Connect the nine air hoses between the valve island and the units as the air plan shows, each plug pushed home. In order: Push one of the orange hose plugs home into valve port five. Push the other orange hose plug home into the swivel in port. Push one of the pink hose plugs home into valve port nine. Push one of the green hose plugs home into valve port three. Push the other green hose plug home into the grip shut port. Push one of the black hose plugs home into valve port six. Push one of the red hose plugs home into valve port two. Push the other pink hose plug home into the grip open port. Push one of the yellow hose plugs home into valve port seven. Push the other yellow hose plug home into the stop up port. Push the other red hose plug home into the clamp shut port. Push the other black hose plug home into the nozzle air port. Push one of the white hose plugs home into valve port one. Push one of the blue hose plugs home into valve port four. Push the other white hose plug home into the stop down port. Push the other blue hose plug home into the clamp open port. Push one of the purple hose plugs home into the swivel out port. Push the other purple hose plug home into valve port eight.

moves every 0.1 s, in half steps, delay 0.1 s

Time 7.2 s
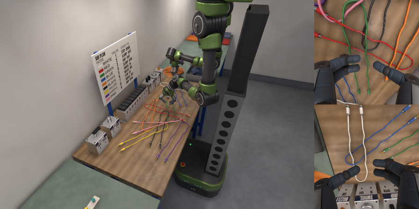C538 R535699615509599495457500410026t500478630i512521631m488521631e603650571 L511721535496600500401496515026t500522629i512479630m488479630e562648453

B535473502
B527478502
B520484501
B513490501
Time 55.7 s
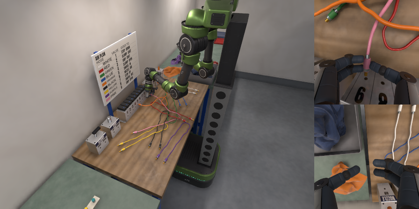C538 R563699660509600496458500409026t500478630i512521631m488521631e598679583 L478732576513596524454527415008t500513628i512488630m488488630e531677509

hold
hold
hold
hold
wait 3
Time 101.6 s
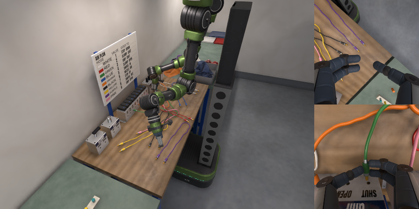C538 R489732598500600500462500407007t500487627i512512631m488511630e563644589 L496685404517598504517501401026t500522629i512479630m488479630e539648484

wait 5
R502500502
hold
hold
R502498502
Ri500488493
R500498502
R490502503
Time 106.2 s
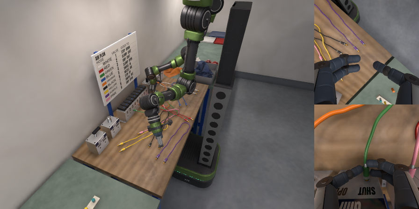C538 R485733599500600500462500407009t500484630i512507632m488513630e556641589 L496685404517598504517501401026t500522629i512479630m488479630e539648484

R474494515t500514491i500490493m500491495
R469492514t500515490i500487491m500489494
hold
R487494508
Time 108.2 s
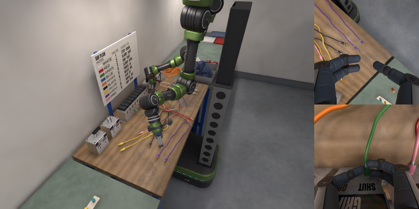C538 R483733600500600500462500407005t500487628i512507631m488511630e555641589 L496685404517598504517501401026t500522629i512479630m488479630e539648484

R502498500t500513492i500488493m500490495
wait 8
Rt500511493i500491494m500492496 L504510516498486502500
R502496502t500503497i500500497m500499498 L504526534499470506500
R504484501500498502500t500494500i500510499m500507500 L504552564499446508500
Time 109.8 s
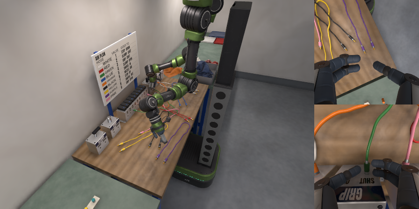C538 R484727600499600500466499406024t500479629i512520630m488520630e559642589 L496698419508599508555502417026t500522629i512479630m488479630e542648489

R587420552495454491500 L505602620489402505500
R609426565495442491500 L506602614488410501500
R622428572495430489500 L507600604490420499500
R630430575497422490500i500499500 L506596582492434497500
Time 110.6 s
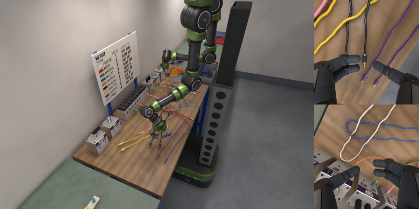C538 R518704620510599499534495406026t500478629i512521630m488521630e600648590 L497728447504600500598496482026t500522629i512479630m488479630e548648493

R619432566513434492500
R599444554513446494500 L502504500
R574458541512460497500
R543476525508474499500
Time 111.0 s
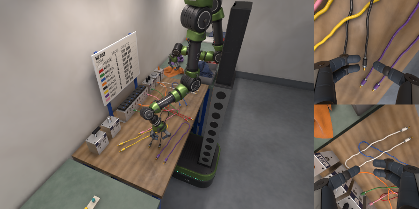C538 R536694630512599509565499424026t500478629i512521630m488521630e619644582 L497731448504600500599496483026t500522629i512479630m488479630e547648493

R522488513
hold
hold
hold
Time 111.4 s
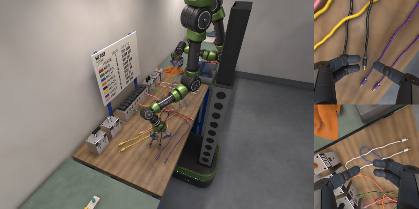C538 R540691632512599512571501429026t500478629i512521630m488521630e623642577 L497731448504600500599496483026t500522629i512479630m488479630e547648493

hold
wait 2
R502504500
hold
hold
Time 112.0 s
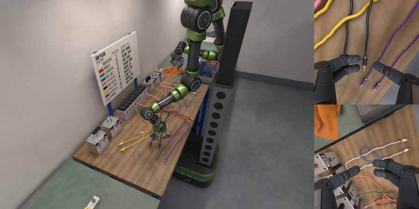C538 R540692632512599513571501429026t500478629i512521630m488521630e623642577 L497731448504600500599496483026t500522629i512479630m488479630e547648493

hold
hold
L499520488
L495542476500498500500
L494556466
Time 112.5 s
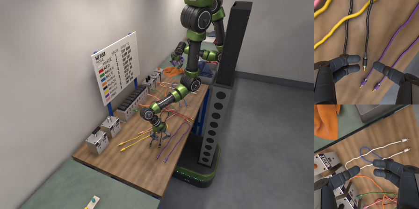C538 R540692632512599512571501429026t500478629i512521630m488521630e623641577 L496732447504600500599496483026t500522629i512479630m488479630e547648492

L492556467
L495548476
L496536486
L499522494
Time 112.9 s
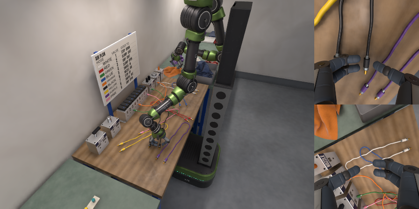C538 R540692632512599512571501429026t500478629i512521630m488521630e624641577 L495741442504600500599496484026t500522629i512479630m488479630e540648488

hold
L502504500
hold
Lm500499501
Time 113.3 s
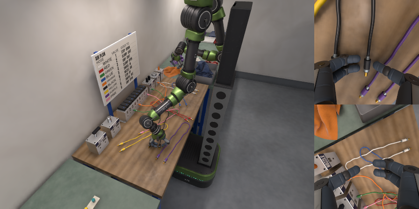C538 R540692633512599512571501429026t500478629i512521630m488521630e623641577 L495743442504600500599496484025t500522629i512479630m488479630e539648487

Lt500501501
Lt500496501i500504501m500504501
hold
Li500505500m500505500
Lt500495500i500505500m500505500
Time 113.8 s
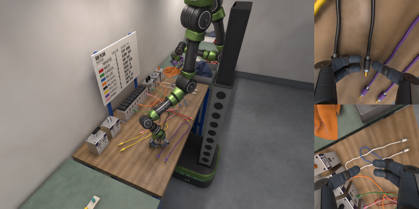C538 R540692633512599512571501429026t500478629i512521630m488521630e623641577 L495743442504600499599496484020t500519629i512482631m488482631e539648487

Lt500495500i500505500m500505500
Li500505500m500505500
Lt500496500i500505500m500505500
Lt500498499i500501499m500501499
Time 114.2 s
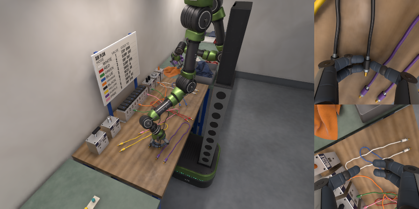C538 R540692632512599512571501429026t500478629i512521630m488521630e623641577 L495743442504600500599496484011t500515629i512487631m488487631e539648487

L502494502t500493496i500505497m500505497
L502478502500500502500t500488492i500508495m500508495
L500448500498502502500t500487491i500510494m500510494
L498412500494504503500t500487492i500511494m500511494
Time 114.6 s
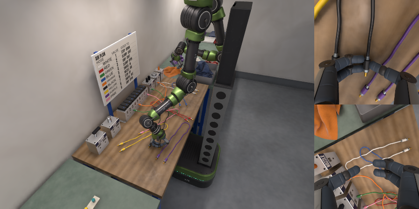C538 R540692632512599513571501429026t500478629i512521630m488521630e623642577 L495741442503600500599497484008t500513627i512487630m488488630e539648488

L494396515492512501500t500489493
L487400544494524501500t500489494
L482422581498540500500
R502500500 L476452616504556500500
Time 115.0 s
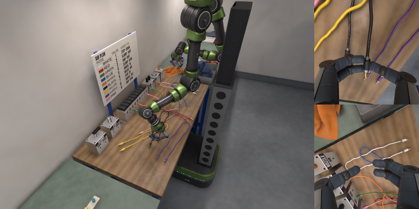C538 R540692632512599513571501429026t500478629i512521630m488521630e623641577 L493726445502600496597497476008t500512627i512488630m488488630e546648492

L471476643506570499500
L467490655508580497500
L462496664508586497500
L460500664506588497500
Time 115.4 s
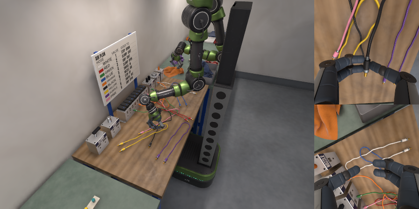C538 R540692632512599513571501429026t500478629i512521630m488521630e624641577 L488722466502600497582496442008t500512627i512488630m488488630e555648494

L458502666506590497500
L458500668504590498500
L459498672504590498500
L459498676502590500500
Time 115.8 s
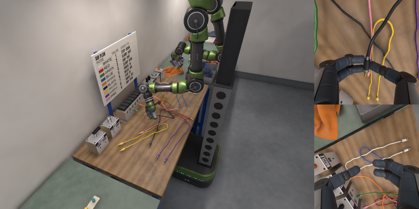C538 R540692632512599513571501429026t500478629i512521630m488521630e624641577 L481722492503600497545496411008t500512627i512488630m488488630e554648490

L461498678502590500500
L461498678502588500500
L461502676502586502500
L461508672502580504500
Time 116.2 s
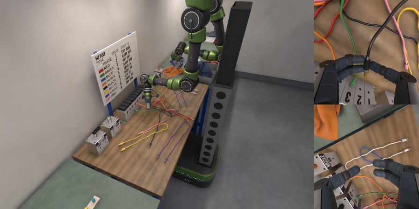C538 R540692632512599513571501429026t500478629i512521630m488521630e624641577 L475722520502600495498495400008t500512627i512488630m488488630e545648492

L464522653502572504500
L469538625504560501500
L476548588504544501500
L484548550502526500500
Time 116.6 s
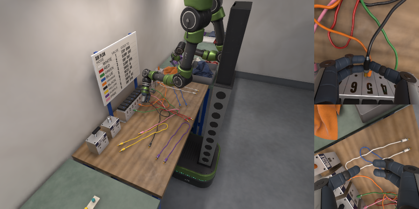C538 R540692633512599512571501429026t500478629i512521630m488521630e624641577 L469726543499600496460496408007t500512627i512488630m488488630e535647501

L491536523
L495522507
hold
hold
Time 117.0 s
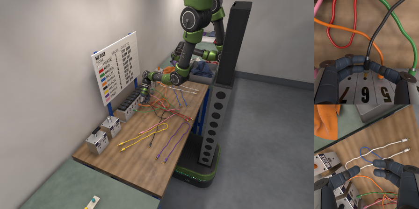C538 R540692633512599512571501429026t500478629i512521630m488521630e624641577 L467731548499600496453496412007t500512627i512488630m488488630e531646507

hold
hold
hold
hold
hold
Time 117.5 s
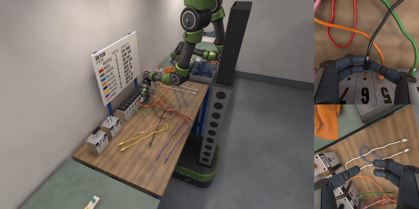C538 R540692633512599512571501429026t500478629i512521630m488521630e624641577 L466732548499600496453496412007t500512627i512488630m488488630e531646507

hold
hold
hold
Lt500490495
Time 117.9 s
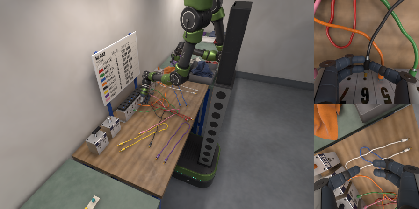C538 R540692633512599512571501429026t500478629i512521630m488521630e624641577 L466732548499600496453496412007t500512627i512488630m488488630e531646507

hold
hold
L493502505
L483508512500498500500
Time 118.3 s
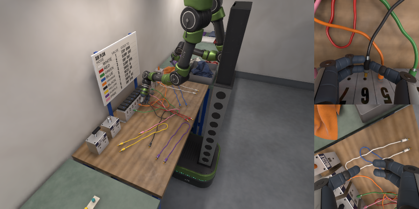C538 R540692633512599512571501429026t500478629i512521630m488521630e624641577 L466732548499600496453496412007t500513628i512489630m488489630e531646507

L478510515
L481510512
L483506508
L485502508
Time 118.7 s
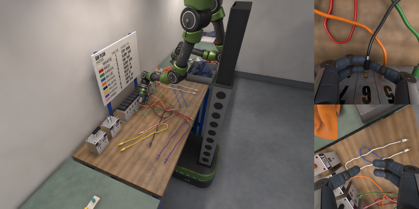C538 R540692633512599512571500429026t500478629i512521630m488521630e624641577 L463733550499600496454496411007t500513628i512489630m488489630e527645510

L485500506
L485498508
L485498508
hold
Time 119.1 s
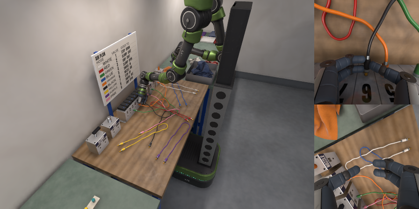C538 R540692632512599512571501429026t500478629i512521630m488521630e624641577 L461734551499600496454496411007t500513628i512489630m488489629e525644512

L491498505
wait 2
L498498502t500493497i500506497m500506497
L502498500t500499500i500501500m500501500
L508500497t500501500i500499500m500499500
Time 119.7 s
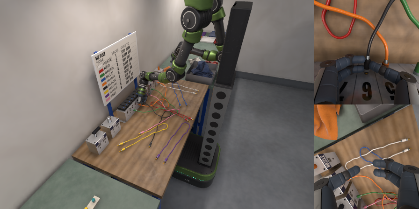C538 R540692632512599512571501429026t500478629i512521630m488521630e624641577 L461734551499600496454496411007t500513628i512489630m488489630e524643513

L511500495t500502500i500497500m500498500
Lt500502499m500497499
hold
Lt500501500
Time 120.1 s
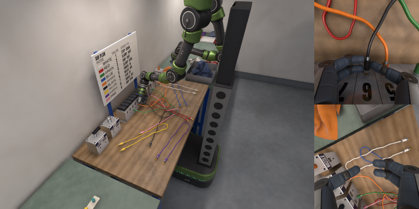C538 R540692633512599512571500429026t500478629i512521630m488521630e624641577 L462734551499600496454496411012t500515628i512487630m488487630e526644512

Lt500501500
L504500500
hold
Lt500497502i500504501m500503502
